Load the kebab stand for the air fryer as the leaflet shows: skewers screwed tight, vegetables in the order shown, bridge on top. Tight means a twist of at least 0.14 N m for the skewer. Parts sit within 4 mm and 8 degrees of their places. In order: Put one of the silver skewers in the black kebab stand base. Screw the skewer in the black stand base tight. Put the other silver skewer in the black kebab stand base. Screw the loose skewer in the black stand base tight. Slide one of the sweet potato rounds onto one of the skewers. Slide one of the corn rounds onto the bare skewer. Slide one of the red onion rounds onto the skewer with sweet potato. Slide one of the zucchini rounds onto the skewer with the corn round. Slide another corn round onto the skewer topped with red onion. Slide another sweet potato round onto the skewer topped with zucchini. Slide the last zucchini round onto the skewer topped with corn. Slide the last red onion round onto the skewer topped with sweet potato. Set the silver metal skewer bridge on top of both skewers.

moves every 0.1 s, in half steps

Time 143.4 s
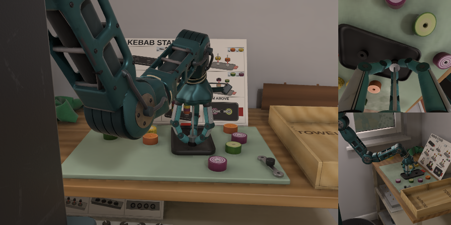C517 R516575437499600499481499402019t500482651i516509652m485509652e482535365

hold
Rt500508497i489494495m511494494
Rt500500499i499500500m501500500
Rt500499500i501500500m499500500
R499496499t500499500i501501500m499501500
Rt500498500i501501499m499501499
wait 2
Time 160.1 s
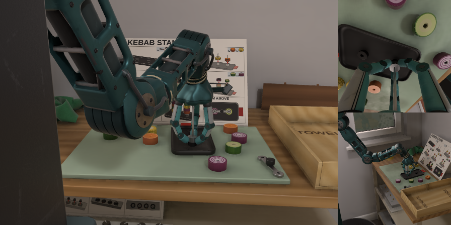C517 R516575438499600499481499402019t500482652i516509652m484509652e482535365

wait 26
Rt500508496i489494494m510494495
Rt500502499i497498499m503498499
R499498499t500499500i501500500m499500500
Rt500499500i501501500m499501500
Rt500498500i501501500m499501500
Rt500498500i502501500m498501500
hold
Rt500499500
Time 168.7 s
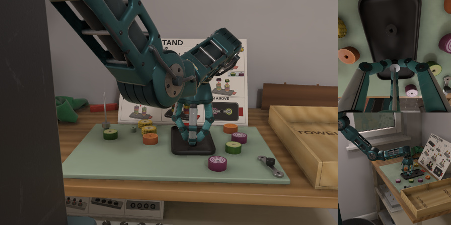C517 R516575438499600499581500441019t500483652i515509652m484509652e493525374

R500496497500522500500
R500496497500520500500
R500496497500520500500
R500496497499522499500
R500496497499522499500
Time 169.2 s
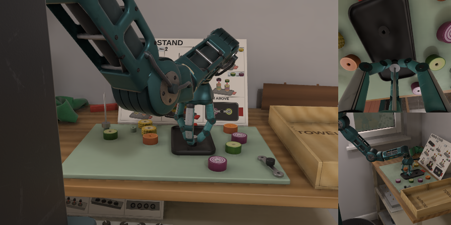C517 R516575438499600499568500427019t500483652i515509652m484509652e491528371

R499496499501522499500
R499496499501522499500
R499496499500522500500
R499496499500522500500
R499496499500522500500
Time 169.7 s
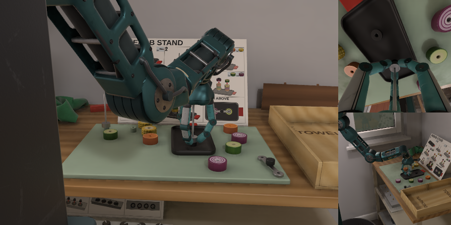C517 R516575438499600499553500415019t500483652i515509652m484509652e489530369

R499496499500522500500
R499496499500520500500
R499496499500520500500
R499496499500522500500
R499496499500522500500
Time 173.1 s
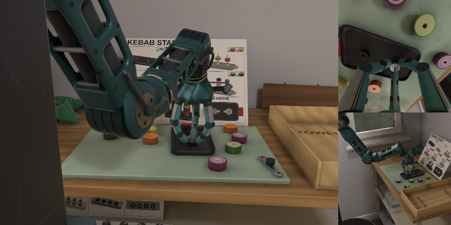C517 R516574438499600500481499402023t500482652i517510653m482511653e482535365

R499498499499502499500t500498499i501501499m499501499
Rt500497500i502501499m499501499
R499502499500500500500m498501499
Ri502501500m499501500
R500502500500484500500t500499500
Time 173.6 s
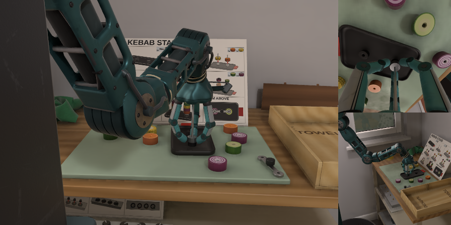C517 R516574437499600500481499402028t500479652i519511652m480512652e482535365

R500500500500458500500t500498500
R500500500500436500500
R500500500500428500500
R500500500501426501500
R500498500501428501500
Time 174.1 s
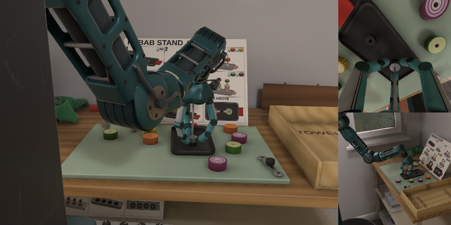C517 R516574437500600500537500407030t500477652i520511652m480512652e487532367

R501498499500428503500
R501500499499428501500
R501500501500428500500
R499500501501428501500
R500498500501428501500
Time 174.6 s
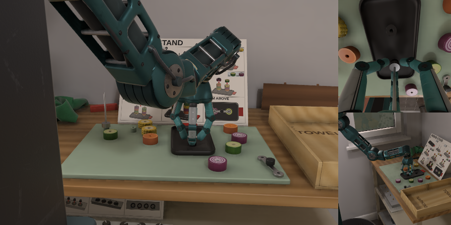C517 R516574438499600499585500448030t500477652i520511652m480512652e493525374

R500498500500428500500
R499498501500442500500
R499500501499470501500
hold
R501500499500500500500
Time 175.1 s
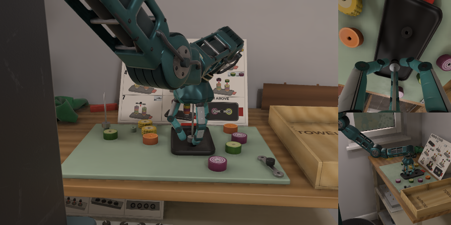C517 R516574438499600499598501478030t500477652i520511652m480512652e496519379

hold
hold
Rt500504500i496497500m504498500
hold
Rt500504501i495497500m504497500
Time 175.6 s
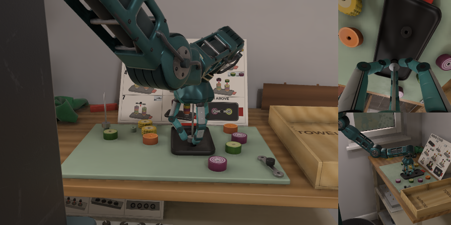C517 R516574438499600499598501478023t500480652i517510653m482510653e496519379

Ri495497500m505497500
Rt500502499i496498498m504497498
Rt500509495i488493493m512493493
Rt500515492i481489488m519489488
Rt500517491i479488486m521488486
Rt500516492m521488487
Ri480488487
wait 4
R500500500
hold
hold
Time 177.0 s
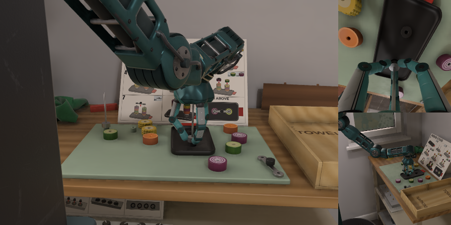C517 R516574438499600499598501478019t500482652i515508652m484509652e496519379

R500500500500508500500
R500500500500518500500
R500500500500522500500
R500500500500522500500
R500500500500522500500
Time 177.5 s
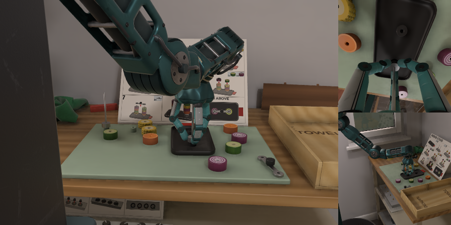C517 R516574438499600499594500465019t500482652i515508652m484509652e496521377

R500500500500522500500
R500500500500522500500
R500500500500522500500
R500500500500520500500
R500500500500520500500
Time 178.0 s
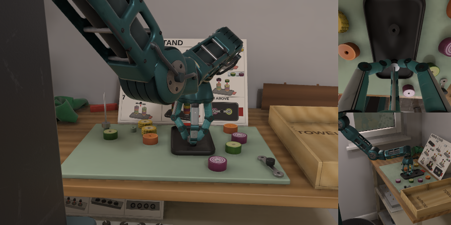C517 R516574438499600499585501448019t500482652i515508652m484509652e494524375

R500500500500522500500
R500500500500522500500
R500500500499522499500
R500500500499522499500
R499500501501522499500
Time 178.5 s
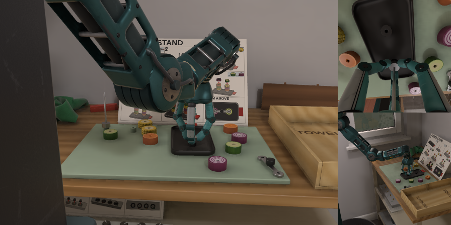C517 R516574437499600499574500432019t500482652i514508652m484509652e492527372

R499500501501522499500
R499500501500522500500
R499500501500522500500
R500500500500520500500
R500500500500520500500
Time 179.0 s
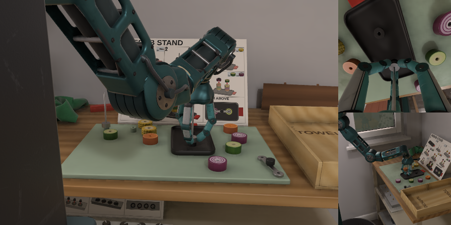C517 R516574437499600499559500419019t500482652i515508652m484509652e490529370

R500500500500522500500
R500500500500522500500
R500500500500522500500
R499500501499522499500
R499500501499522499500
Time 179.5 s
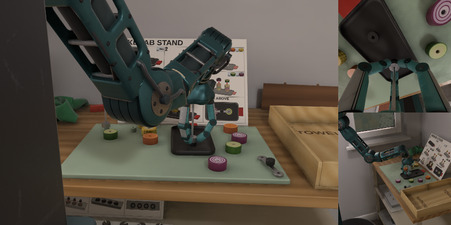C517 R516574437499600499543500410019t500482652i515508652m484509652e488531368

R499500501500522500500
R499500501500522500500
R500500503500522500500
R500500503500520500500
R499500501501520499500
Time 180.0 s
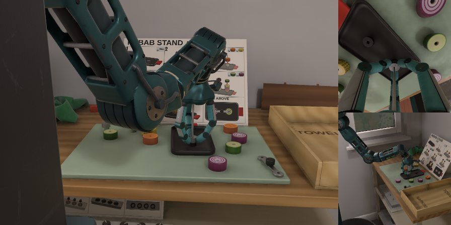C517 R516574437499600499526499403019t500482651i515508652m484509652e486532367

R499500501501522499500
R499500501500522500500
R499500501500522500500
R499500501499522499500
R499500501499522499500
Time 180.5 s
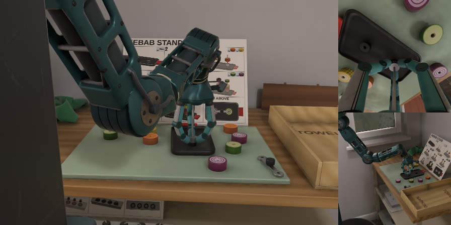C517 R516574437499600499505499400019t500482651i515508652m484509652e484534365

R499500501500522500500
R499500501500522500500
R499500501500522500500
R499500501500520500500
R499500501500520500500
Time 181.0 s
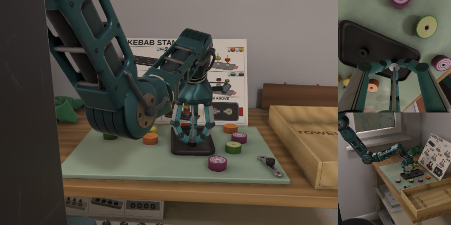C517 R516574437499600499486499401019t500482651i515508652m484509652e482535365

hold
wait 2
Rt500508497i490494495m510493495
Rt500501500i499500500m501500500
Rt500499500i501500500m499500500
Rt500498500i501501500m499501500
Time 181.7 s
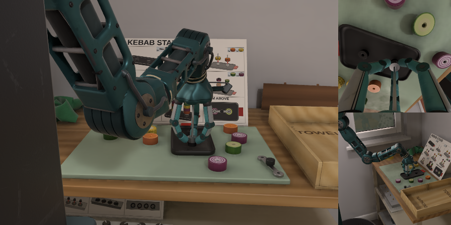C517 R516574437499600500481499402022t500480652i517510653m483510653e482535365

Rt500498499i501501499m499501499
R500500500500502500500
Rm499501500
R500500500
R500500500500484500500
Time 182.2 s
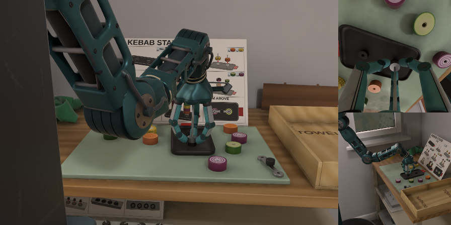C517 R516574437499600500481499402025t500479651i518510652m481511652e482535365

R500500500500456500500
R500500500500436500500
R501500501500428500500
R501502501501428501500
R501500501501428501500
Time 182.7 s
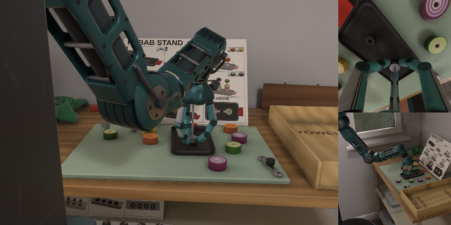C517 R516574438499600499537500407026t500479651i518510652m481511652e487532367

R499500499500428500500
R501498499500426500500t500499501i502501500
R501500499500428503500m499500500
R501500501500428503500
R501500501500428500500t500499500
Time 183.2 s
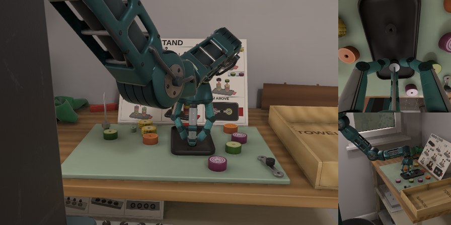C517 R516574438499600499586500448028t500478652i520511652m481511652e493525374

R500498500500428500500t500499500
R497498500500444500500
R499498501500470500500
Rm499500500
hold
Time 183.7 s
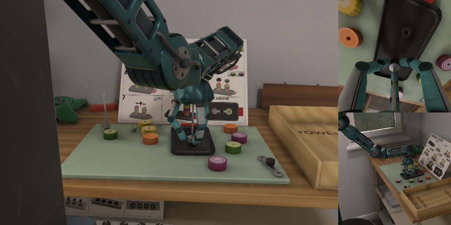C517 R516574438500600499598500478029t500477652i520511652m480511652e496519379

hold
hold
hold
R500502500
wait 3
Rt500504500i497498500m504498500
hold
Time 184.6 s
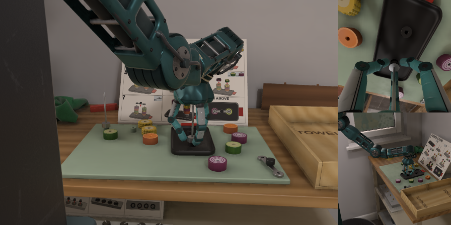C517 R516574438500600499598500478028t500478652i519511652m480511652e496519379

Rt500504500m504498500
Rt500499500i497498500m502499500
Ri497498501m500500499
hold
Rt500507498i494496497m508495497
Rt500512495i488493492m515491493
hold
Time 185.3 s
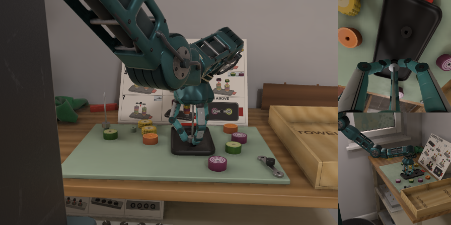C517 R516574438500600499598500478020t500481652i515509652m484509652e496519379

Rt500511495i487492492m516491492
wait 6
R499498501500508500500
R500498500500516500500
R500498500501522501500
R499498501500522500500i487493493m516492491
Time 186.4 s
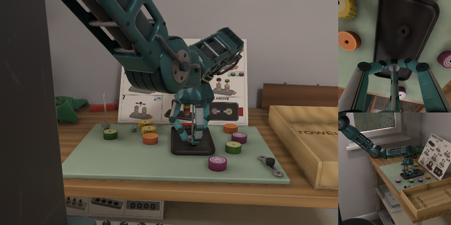C517 R516575438500600499596500471019t500481652i515509652m484509652e496520378

R499498501500522500500m516492491
R499498501500522500500m516492491
R499498501501522499500t500512495i485492492m518491490
R499498501501522499500t500511495i487493493m516492491
R499498501500522500500t500512495i485492492m518491490
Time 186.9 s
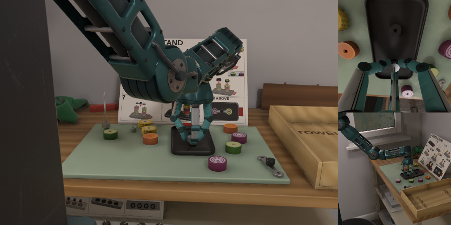C517 R516575438500600499587500451019t500482652i515509652m484509652e494524375

R499498501500522500500t500514493i483491490m521490488
R499498501500522500500t500516492i481490488m523489486
R499498501501520499500m523489486
R499498501501520499500i481490489m523489487
R499498501500522500500i482490489m523489486
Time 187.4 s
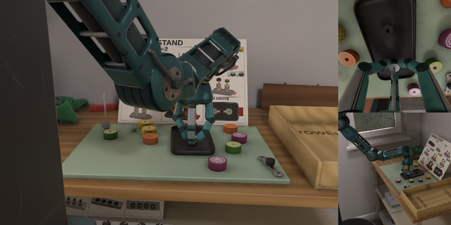C517 R516575438499600499576500436019t500482651i515508652m484509652e492526373

R499498501500522500500m523489486
R499498501500522500500m523489486
R499498501500522500500m523489486
R499498501500522500500m523489486
R499498501501522499500i482490489m523489486
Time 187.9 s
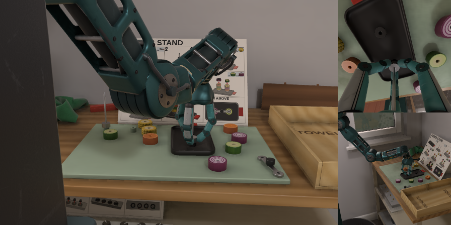C517 R516575437499600499562500422019t500482651i515508652m484509652e491528370

R499498501501522499500i482490489m523489486
R499498501500522500500i482490489m523489486
R499498501500520500500i482490489m523489486
R499498501499516499500i482490489m523489486
R499498501499512499500i482491490m523490486
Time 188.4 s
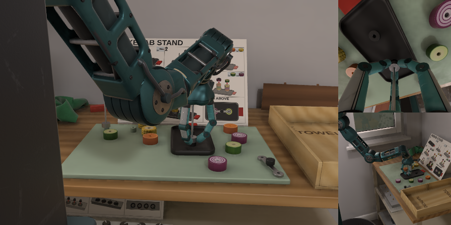C517 R516575437499600499548500412019t500482652i515509652m484509652e489530369

R499498501500510500500m523490486
R500498500501508499500i482491490m524490486
R500498500501508499500i482491489m524490486
R501498501500508500500i482491490m524490486
R500500500500500500500i482491490m524490486
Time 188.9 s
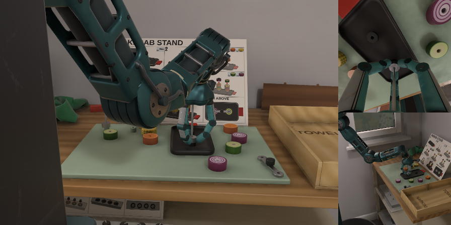C517 R516575437499600499542500409019t500482652i515509652m484509652e488531368

Ri482491490m524490486
Ri482491490m524490486
Ri482491490m524490486
Ri482491490m524490486
Ri482491490m524490486
Ri482491490m524490486
Ri482491490m524491486
Ri482491490m524491486
Ri482491490m524491486
Ri482491490m524491485
Ri482491490m524491485
Ri482491490m524491486
Ri482491490m524491486
Ri482491490m524491486
Rt501516492i482491490m524491486
Rt501516492i482491490m524491486
Rt501516492i482491490m524491486
Rt501516492i482491490m524491486
Rt501516492i482491490m525491486
Rt501516492i482491490m525491486
Rt501516492i482491490m525491486
Rt501516492i482491490m525491485
Rt501516492i482491490m525492485
Rt501516492i482491490m525492485
Rt501516492i482491490m525492485
Rt501516492i482491490m525492485
Rt501516492i482491490m525492485
Rt501516492i482491490m525492485
Rt501516492i482491490m525492485
Rt501516492i482491490m525492485
R500500500t501521489i476488485m530488480
R500504500t501523487i473486482m533487477
R500506500t501523487i473486482m533486477
R500510500i473486482m533486476
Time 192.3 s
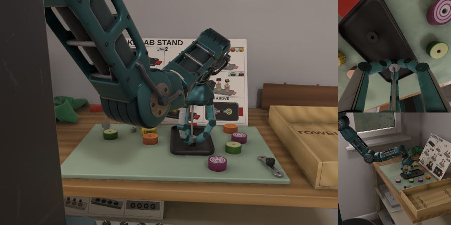C517 R516575437499600500543500410018t500482651i514508651m485509651e488531368

Rt501523487i473486482m533487476
R500510500500504500500t501523487i473486482m533487477
Rt501523487i473486482m533487477
R500508500497506500500t501523487i473486482m533487477
R500508500497506500500t501523487i473486482m533487477
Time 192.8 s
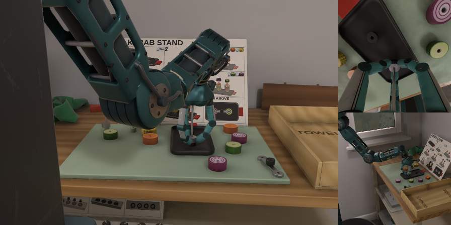C517 R516575437500600500542500409018t500482651i514508651m485509651e488531368

Rt501523487i473486482m533487477
R500510500t501523487i473486482m533487477
Rt501523487i473486482m533487477
Rt501523487i473486482m533487477
R500508500t501523487i473486482m533487477
Rt501523487i473486482m533487477
